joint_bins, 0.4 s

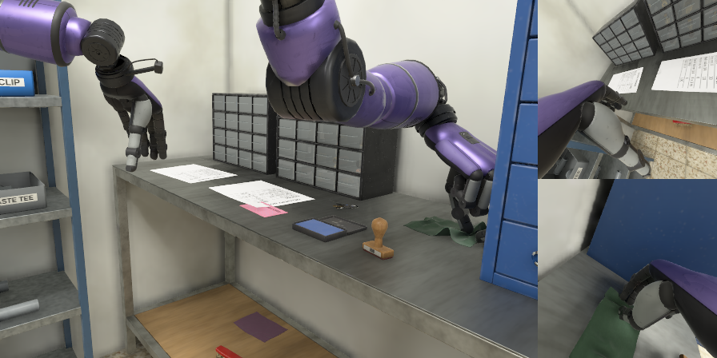R joints 27 15 28 63 -37 -102 102, 578 -866 904, 0 -2 -100, -74 -67 1, 17, tips 28 65 214, 41 109 218, 11 108 217, -17 73 99, -38 72 89. L joints 63 13 -92 87 25 -74 85, 764 -26 1007, 0 0 -100, -100 0 0, 168, tips 26 19 216, 37 -182 218, 7 -183 219, -22 -184 213, -49 -181 180. Torso joints 797. Camera -349 -502 1207, 97 11 -22, 11 -99 1

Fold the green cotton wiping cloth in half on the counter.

128 128 128 128 128 128 128 28 128 125 130 128 127 128 128 128 129 128 129 127 128 129 128 128 128 128 128 128 128 128 255 128 128 128 128 128 128 128 128 128 128 128 128 128 128 128 128
